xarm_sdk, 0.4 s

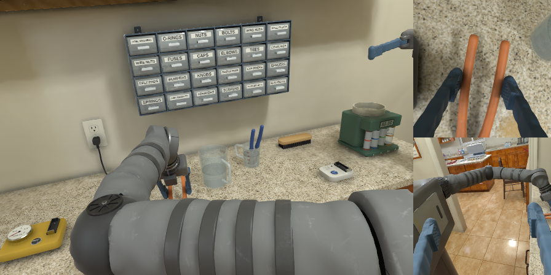R 344 -228 433, -12 98 -14, 99 12 -3, 124. L 684 272 62, 42 -25 -87, -42 -91 6, 57. Camera 12 525 533, 80 -45 -39, -52 -85 -8
right.set_servo_cartesian([343.8, -227.8, 433.0, -166.5, -82.0, 83.5])
right.set_gripper_position(850)
left.set_servo_cartesian([683.8, 271.9, 62.3, 176.4, -29.1, -22.9])
left.set_gripper_position(389)

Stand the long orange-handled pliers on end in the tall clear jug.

right.set_servo_cartesian([343.6, -227.7, 433.1, -166.6, -82.0, 83.7])
left.set_servo_cartesian([673.7, 254.1, 114.2, 169.9, -48.7, -22.0])
left.set_gripper_position(324)
